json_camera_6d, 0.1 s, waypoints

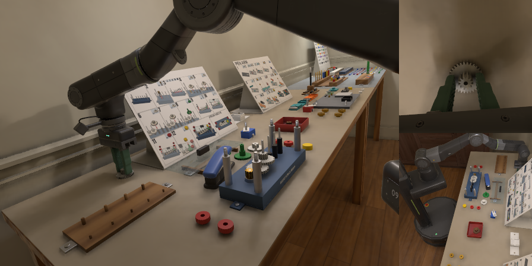R -217 102 706, 13 95 27, -78 -8 63, 29. Base. Camera 287, -12 -95 -28
{"arm": {"position": [-0.217, 0.102, 0.706], "rotation": [-0.617, 0.292, -0.731, -0.777, -0.078, 0.625], "gripper": 0.029}, "base": [0.000, 0.000, 0.000]}

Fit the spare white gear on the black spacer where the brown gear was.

{"arm": {"position": [-0.217, 0.102, 0.706], "rotation": [-0.617, 0.293, -0.731, -0.777, -0.079, 0.624], "gripper": 0.008}, "base": [0.001, 0.001, 0.000]}
